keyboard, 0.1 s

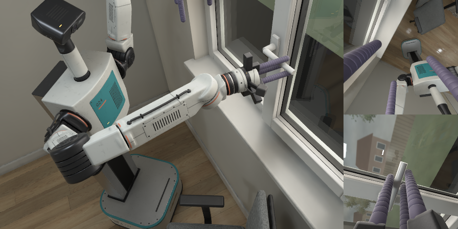R 228 589 623, 96 1 28, 25 42 -87, 31. L -26 491 849, 0 100 0, -36 0 -93, 116. Camera 2049, -13 76 63, 99 17 0

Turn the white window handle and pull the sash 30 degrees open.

R> a13 f2 s9 i1 q2 x30 L> a1 r1
